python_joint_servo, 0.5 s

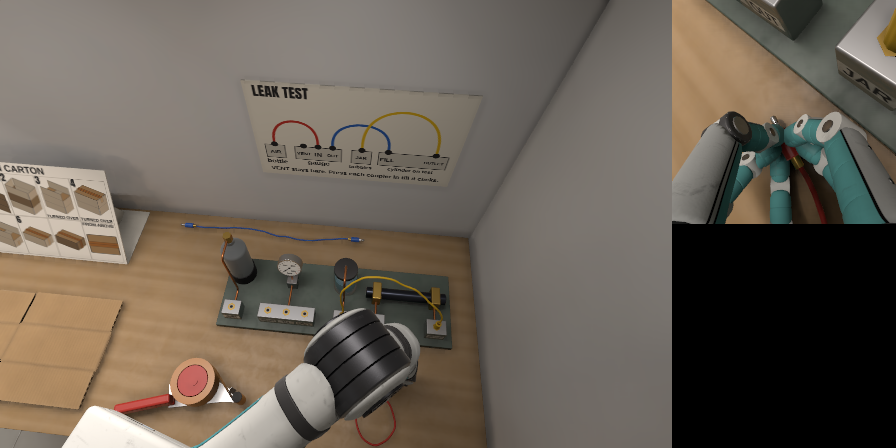R joints 34 63 103 46 48 16, 456 -101 22, 2 63 -78, -2 -78 -63, 15, tips 0 -11 143, 11 -3 142, 13 11 144, -13 12 144, -10 -3 142. Torso joints 788. Base. Camera 235 -199 1069, 49 19 -85, 37 -93 0
arm.servo_j([0.585, 1.098, 1.799, 0.808, 0.831, 0.275])
arm.gripper.move(0.015)
arm.move_thumb(0.000, -0.011, 0.143)
arm.move_index(0.011, -0.003, 0.142)
arm.move_middle(0.013, 0.011, 0.144)
arm.move_ring(-0.013, 0.012, 0.144)
arm.move_little(-0.010, -0.003, 0.142)
torso.move(0.788)
base.move(0.000, 0.000, 0.000)

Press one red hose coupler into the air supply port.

arm.servo_j([0.586, 1.091, 1.804, 0.807, 0.832, 0.275])
arm.gripper.move(0.000)
arm.move_thumb(0.000, -0.009, 0.142)
arm.move_index(0.008, -0.003, 0.140)
arm.move_middle(0.006, 0.008, 0.140)
arm.move_ring(-0.006, 0.009, 0.141)
arm.move_little(-0.007, -0.002, 0.141)
